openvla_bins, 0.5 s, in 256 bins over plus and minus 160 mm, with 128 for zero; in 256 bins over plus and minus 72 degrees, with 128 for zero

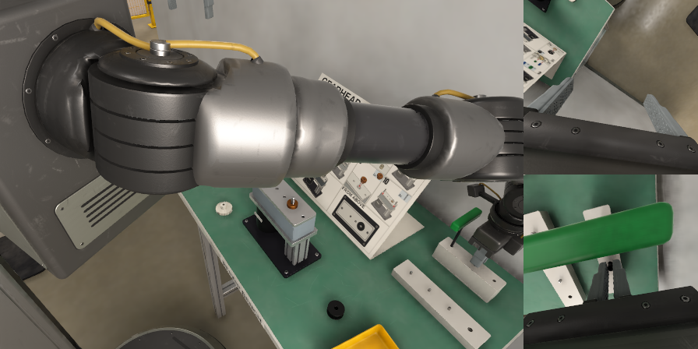R 472 182 771, 0 73 68, 84 -37 39, 9. L -178 -412 883, 0 73 68, -83 -37 41, 110. Base. Camera 1554, 0 -73 -68

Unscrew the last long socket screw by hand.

127 128 128 128 128 128 41 128 128 128 128 128 128 255 128 128 128
